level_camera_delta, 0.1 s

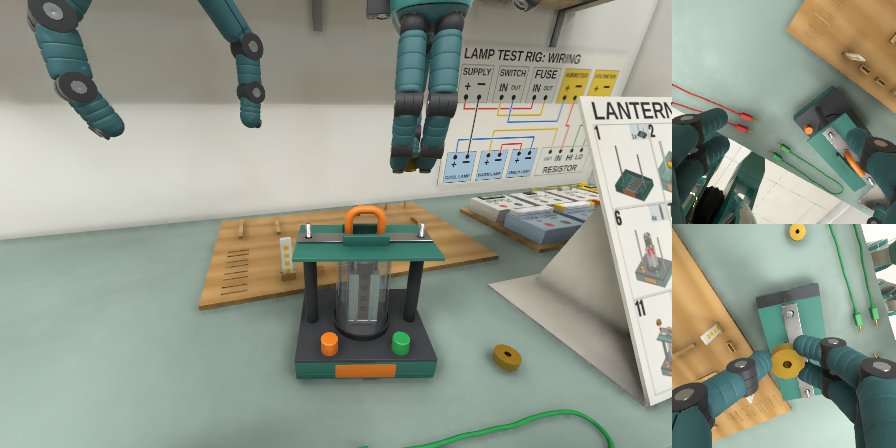R 69 39 251, 0 100 0, -16 0 -99, 16, tips 0 -17 145, 12 15 146, -12 17 146. L -117 4 224, 0 100 0, 69 0 73, 89, tips 0 56 146, 12 -50 147, -12 -50 147. Base. Head -16 24. Camera 1077, 0 41 91, 100 0 0

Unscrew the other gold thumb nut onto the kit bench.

R548508506500545499485t500511496i500493498m500492497 L556524507501467500484t500492500i500511500m500511500 B500500500 E500500
